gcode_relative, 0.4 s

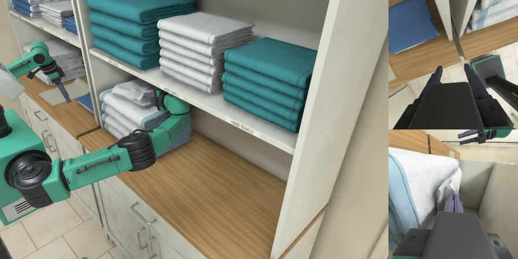R 589 60 251, 8 96 -27, 2 27 96, 2. L 398 413 183, 24 -7 -97, -26 -96 1, 55. Camera -37 -865 810, 58 60 -55, 72 -69 0

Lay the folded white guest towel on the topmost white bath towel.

T1 G91 G1 X-11.8 Y1.1 Z0.0 A-0.2 B-0.3 C0.7 S0.0
